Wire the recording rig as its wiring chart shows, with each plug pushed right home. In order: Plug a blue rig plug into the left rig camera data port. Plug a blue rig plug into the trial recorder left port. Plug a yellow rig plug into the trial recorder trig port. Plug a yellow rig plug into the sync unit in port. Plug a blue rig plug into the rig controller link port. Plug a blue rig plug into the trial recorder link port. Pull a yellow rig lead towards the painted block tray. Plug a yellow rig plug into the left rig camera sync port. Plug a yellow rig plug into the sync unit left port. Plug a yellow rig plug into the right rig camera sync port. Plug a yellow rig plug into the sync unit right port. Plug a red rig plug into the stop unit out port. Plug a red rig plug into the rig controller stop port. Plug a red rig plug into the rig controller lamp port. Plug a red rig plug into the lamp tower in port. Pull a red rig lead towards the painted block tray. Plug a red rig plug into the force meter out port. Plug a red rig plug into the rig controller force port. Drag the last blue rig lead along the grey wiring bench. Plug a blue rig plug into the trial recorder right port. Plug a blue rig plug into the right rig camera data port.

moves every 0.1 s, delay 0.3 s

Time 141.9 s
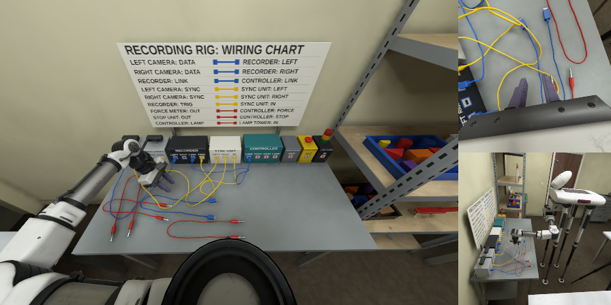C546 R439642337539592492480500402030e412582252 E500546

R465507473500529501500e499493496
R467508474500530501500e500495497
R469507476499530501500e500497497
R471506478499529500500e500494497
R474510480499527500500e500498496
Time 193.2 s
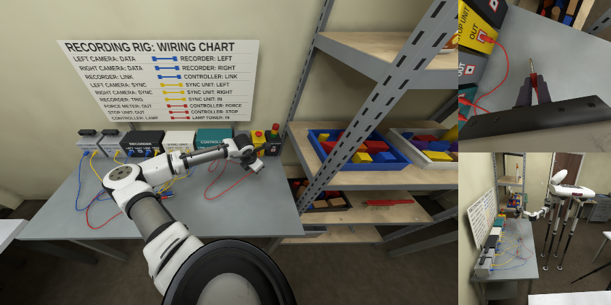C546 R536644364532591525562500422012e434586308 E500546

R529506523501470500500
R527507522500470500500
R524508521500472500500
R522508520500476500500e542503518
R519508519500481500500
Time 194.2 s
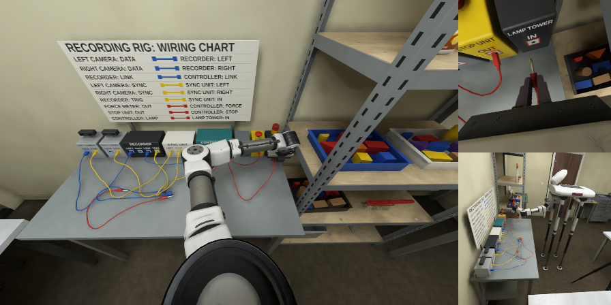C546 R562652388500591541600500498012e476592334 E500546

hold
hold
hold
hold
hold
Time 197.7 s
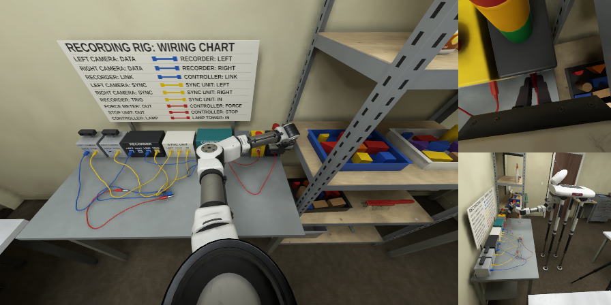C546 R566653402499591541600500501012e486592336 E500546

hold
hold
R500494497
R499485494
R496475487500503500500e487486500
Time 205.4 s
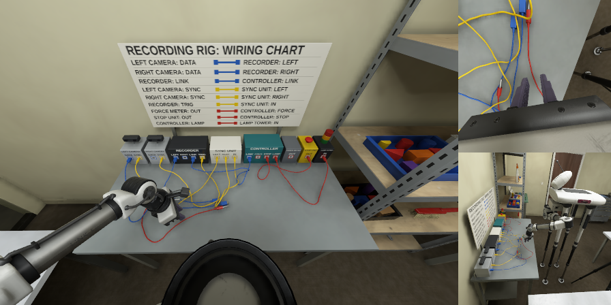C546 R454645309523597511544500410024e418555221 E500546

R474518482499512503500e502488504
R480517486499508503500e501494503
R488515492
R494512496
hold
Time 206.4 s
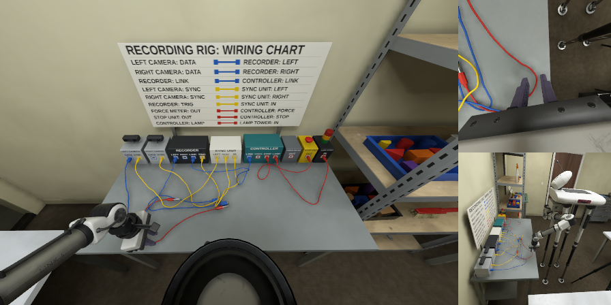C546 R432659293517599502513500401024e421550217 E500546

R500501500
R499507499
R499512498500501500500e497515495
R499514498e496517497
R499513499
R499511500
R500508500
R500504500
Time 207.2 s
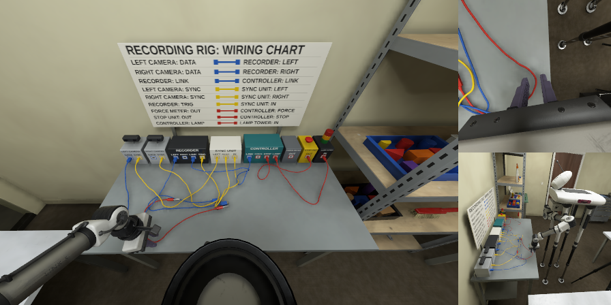C546 R432663292517598502513500401024e420554216 E500546

hold
hold
R500502500500500500476
hold
hold
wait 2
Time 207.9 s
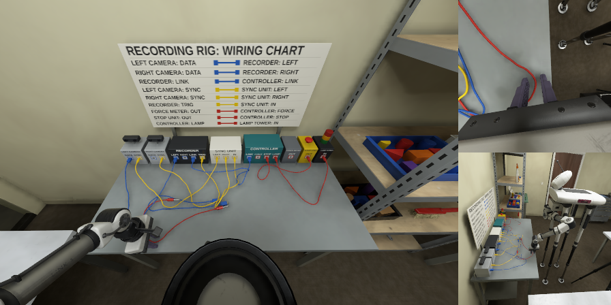C546 R432666293517599502513500401024e419557217 E500546

hold
R500496501
R500486503
R500473507
R501463512
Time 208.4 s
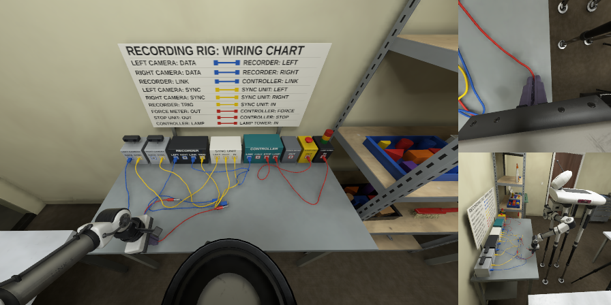C546 R432666293517599502513500401003e419557217 E500546

R501454519
R501447524500500499500e503489502
R500443528e499502501
R501442529e497502506
R500441530e494503512
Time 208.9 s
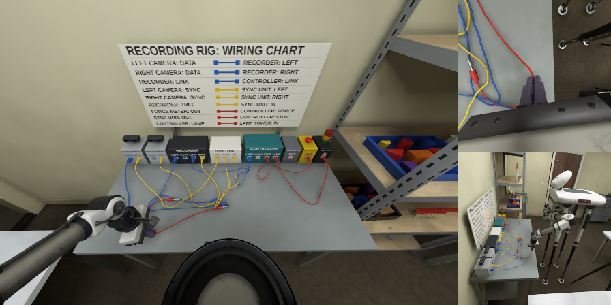C546 R432652297517599502513500401003e421550217 E500546

R501441530500498500500
R501441531500497500500e494497521
R501441530500495500500e495493523
R500442528500493499500e494498524
R500442525500491499500e497493524
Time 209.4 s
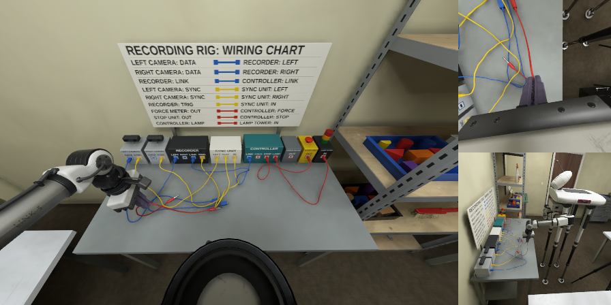C546 R432622312517598503514500401002e420549221 E500546

R500446522500489499500
R501451518500489500500e501489519
R500459513500490500500e500494515
R500467508500492500500
R500474505500493500500
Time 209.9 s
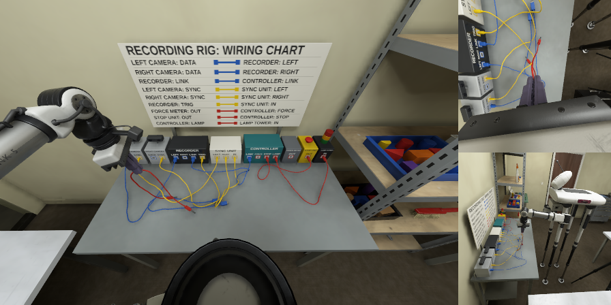C546 R432592325517598505526500404002e419544233 E500546

R500481503500495500500
R500489501500497500500
hold
hold
R500500500
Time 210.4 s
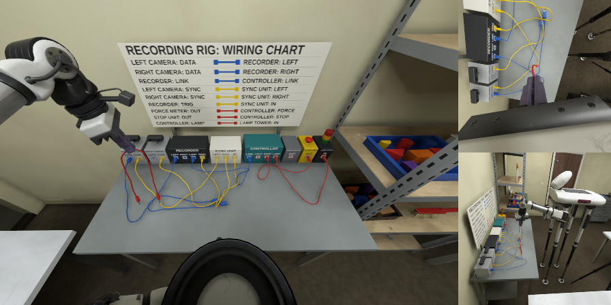C546 R432576330516598507540500408002e419540238 E500546

hold
hold
hold
hold
R499500500
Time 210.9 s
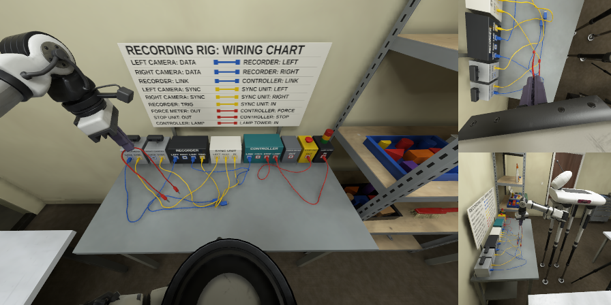C546 R432575330516598507541500409002e420539238 E500546

hold
hold
hold
hold
hold
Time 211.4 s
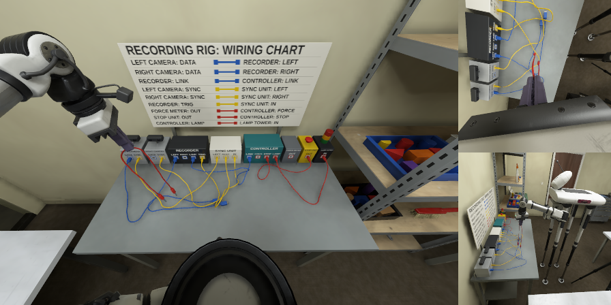C546 R431575330516598507541500409002e420539238 E500546

hold
hold
hold
hold
hold
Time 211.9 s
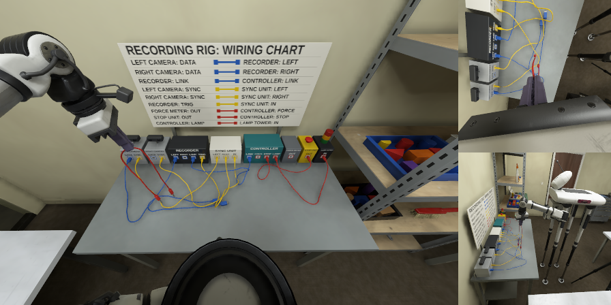C546 R431575330516598507541500409002e420539238 E500546

hold
hold
hold
hold
hold
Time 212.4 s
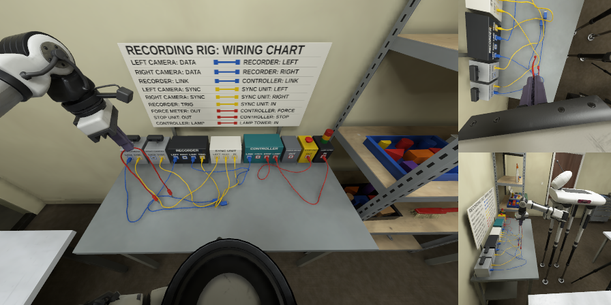C546 R431575330516598507541500409002e420539238 E500546

hold
hold
hold
hold
hold
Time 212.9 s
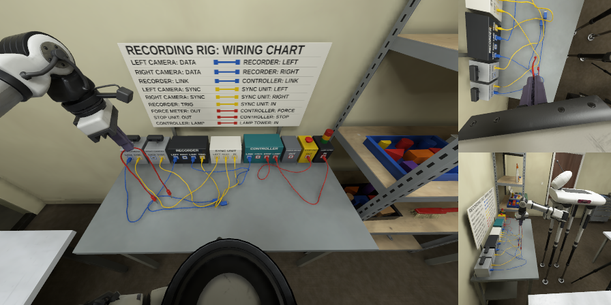C546 R431575330516598507541500409002e420539238 E500546

hold
hold
hold
hold
hold
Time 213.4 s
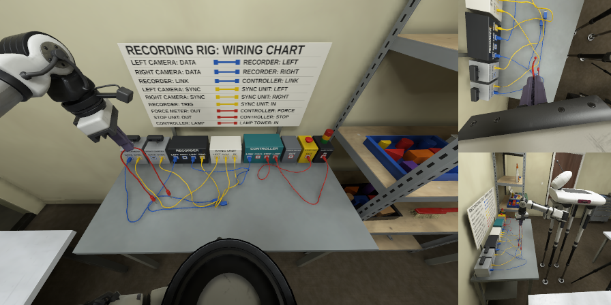C546 R431575330516598507541500409002e420539238 E500546

hold
R510500501500496500500e498503501
R521500502500493500500e497506503
R535500503500491500500
R545500504500490500500
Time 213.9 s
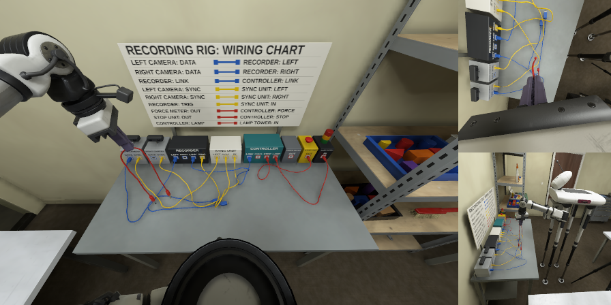C546 R431575330516598507541500409002e420539238 E500546

R556500504500489500500e499498513
R562501504500489499500e496505522
R566501504500489499500e497504528
R567501504500489499500e499502535
R567502503500488499500e500505544
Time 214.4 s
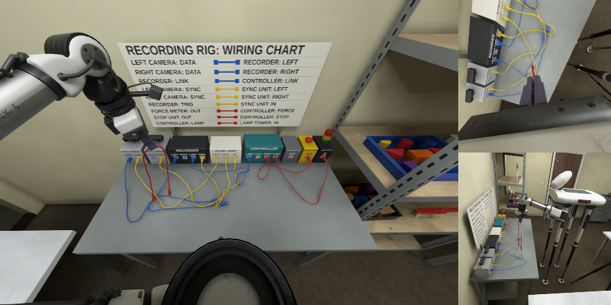C546 R450575331514599510555501416002e419539241 E500546

R567504503500488499500e504501547
R566506503500487499500e509498551
R566508502500487499500e513500557
R565511500500486499500e517505562
R564516498500485499500e523506563
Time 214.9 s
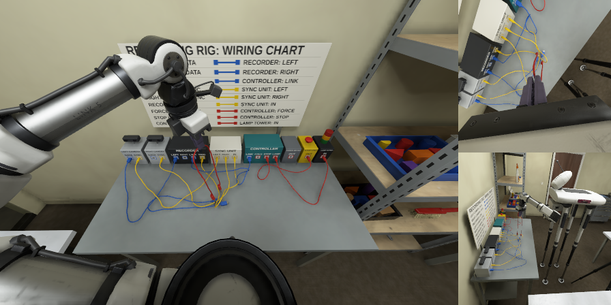C546 R484576333512599512571500429002e419541260 E500546

R562521496500485499500e528507562
R560526494500486499500e534507560
R558532491500489500500e537505555
R555536489500492500500e540509552
R553539486500495499500e543508546
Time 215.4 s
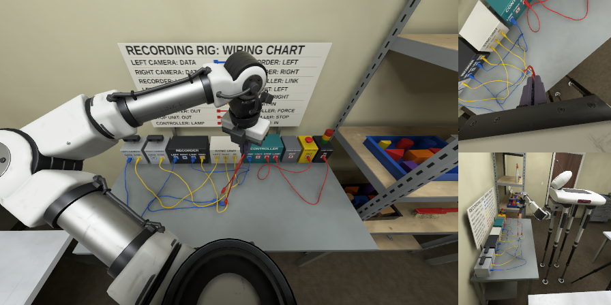C546 R517583333509599515586500449002e430542291 E500546

R551541485500497499500
R549543484
R548544484
R547546483
R546546483
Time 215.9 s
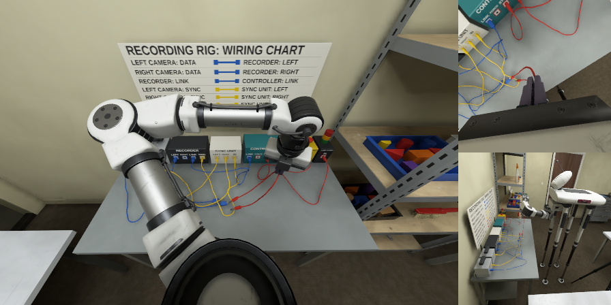C546 R545602326506599516592500460002e451545316 E500546

R546546482e560514524
R546547482
R545547482
R545547482500500499500
R544546483e557529507
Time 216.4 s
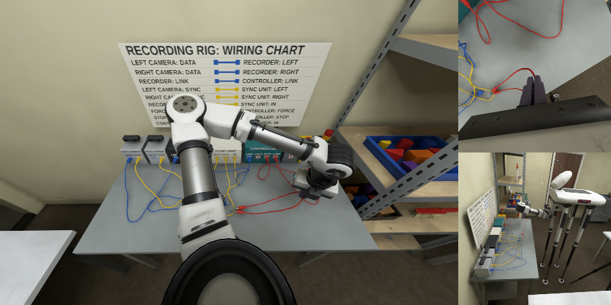C546 R569625317506599516592501461002e480550332 E500546

R543544483e555529502
R539540484e550528498
R534535486e541526496
R527529489e532521495
R522523491
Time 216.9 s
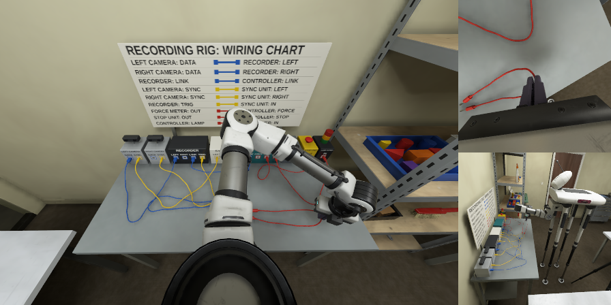C546 R592649308506599516592501461002e511564338 E500546

R516516494
R511512495
R505506498
hold
hold
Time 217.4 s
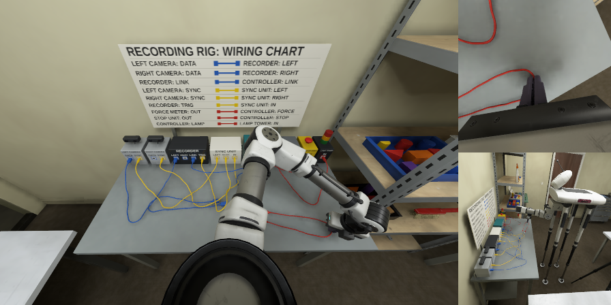C546 R605664302506598516592500460002e528575335 E500546

hold
hold
R500500500500500500528
hold
hold
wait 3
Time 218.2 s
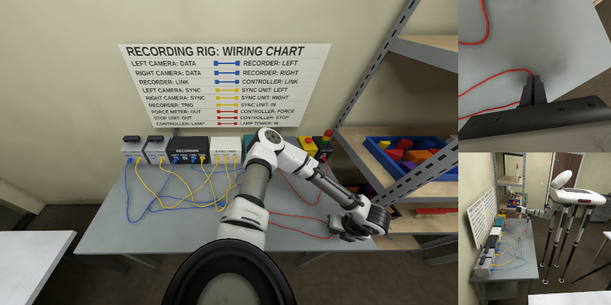C546 R606666302507598516592500460002e529577335 E500546

hold
hold
R498493500500501500500
R495481499500503500500
R492473499501511500500e488479503
R489474500501521499500e480478504
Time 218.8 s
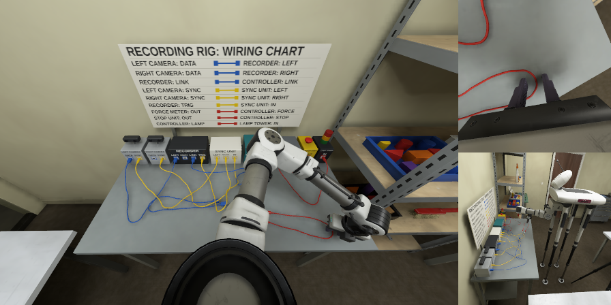C546 R606666302507598516592500460030e529577335 E500546

R488480502501530499500e476480504
R488485503502534499500e474485504
R488487503502536499500e474486503
R488490502501536499500e471487503
R488491503501536499500e471489502
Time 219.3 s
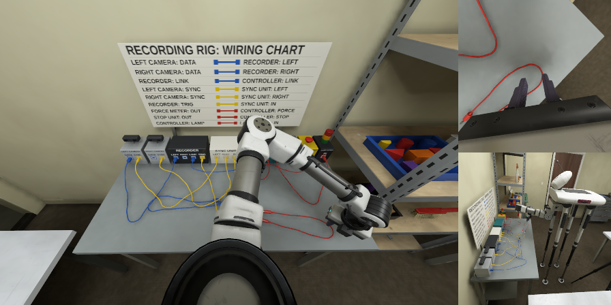C546 R602653302513598514574500433030e521568336 E500546

R487492503501536498500e470492501
R485492503501537498500e469493500
R484493503500537499500e468494500
R483493503500537499500e470497499
R482494504500536498500e470499498
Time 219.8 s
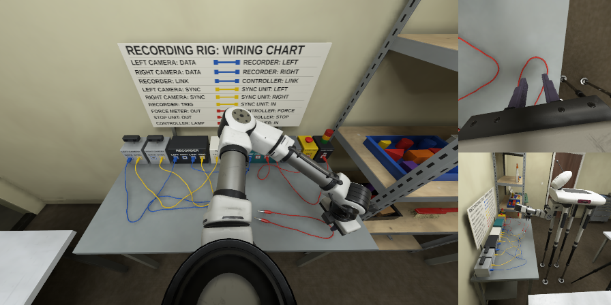C546 R595648303523597505519500402030e507561338 E500546

R480495504500536498500e472502497
R480496505499536499500e473507498
R479496505499537499500e475509498
R479497505499537499500e479509498
R478497505499537499500e481510498
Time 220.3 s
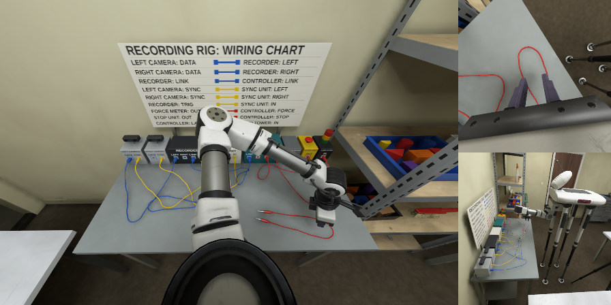C546 R586645305524597489456501410030e491560337 E500546

R478498505498537499500e486510498
R478499506498536499500e490509498
R477499506498536500500e493509499
R477499507499537500500e496509500
R478500507498537500500e499505500
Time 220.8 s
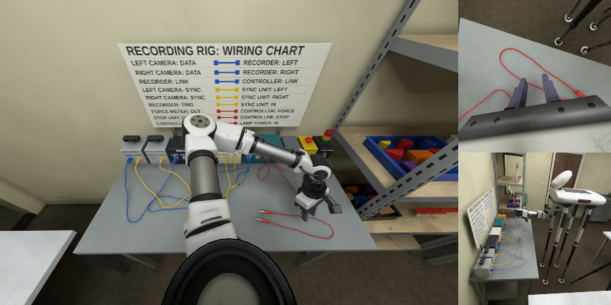C546 R575644308514596474411500455030e481565336 E500546

R478502507498537500500e501502500
R478502507498536501500
R479501508499536501500
R480503508499536501500e505502502
R481503507499537501500e507499502
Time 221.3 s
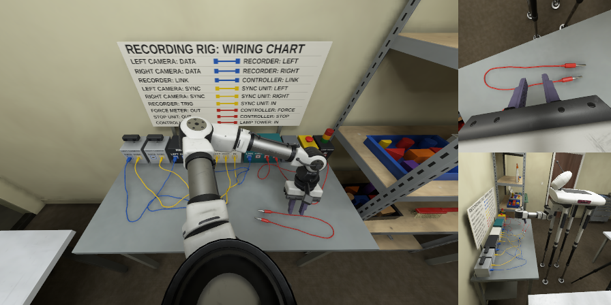C546 R563643311495594468402500518030e478567335 E500546

R482504507499537502500e508496502
R482505507499536502500e508496501
R484504508499536502500e508495501
R485504508499536502500e507496501
R486505508499536503500e507495501
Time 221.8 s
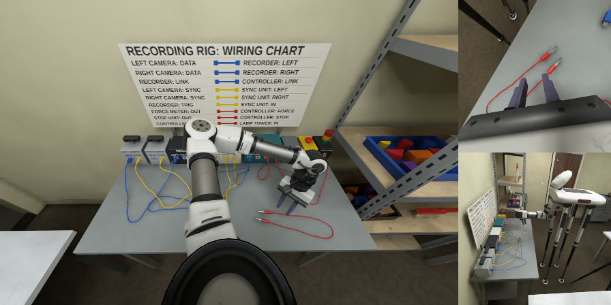C546 R553645315474593476432500573030e481569336 E500546

R486507507500535502500e505496500
R487507507500532502500e501496500
R488508506500527502500e499497500
R490510505500522502500e499499500
R492512504500515501500e497501500
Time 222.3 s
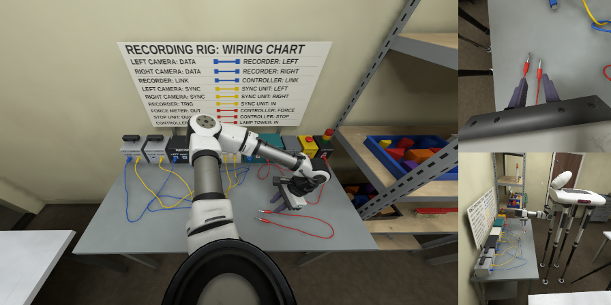C546 R546648319461592496489500599030e484566336 E500546

R494514503500508500500
R496511502
R498506501
hold
hold
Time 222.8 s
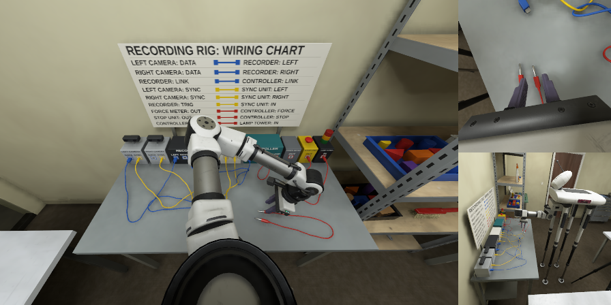C546 R541654321460591507518500598030e483567336 E500546

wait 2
R505507499500498500500
R509515498500497500500
R508520498500496500500
R505519499
R502516499500498500500
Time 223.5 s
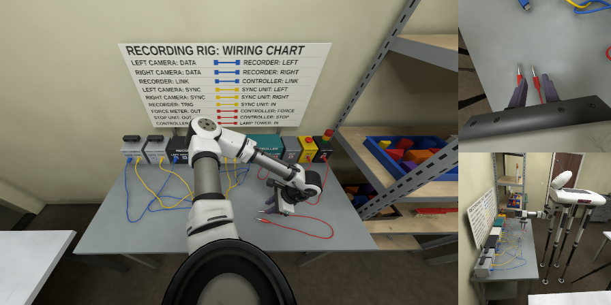C546 R542657321460591506516500599030e483568337 E500546

R501512500
R500507500
hold
hold
hold
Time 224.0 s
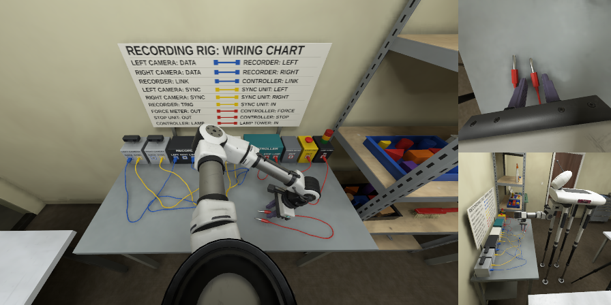C546 R544665321460591505512500599030e487575338 E500546

hold
R500500500500500500470
hold
hold
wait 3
R501493501500499500500
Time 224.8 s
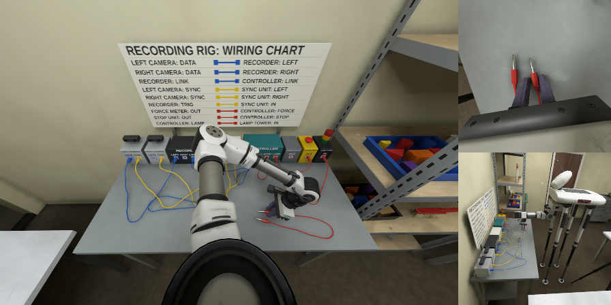C546 R544665321460591505512500599014e487575338 E500546

R502481503500498500500e499488499
R504474505500491500500e498485499
R506473507500479500500e494488499
R508477509500469500500e494495499
R509484509500464500500e494501499
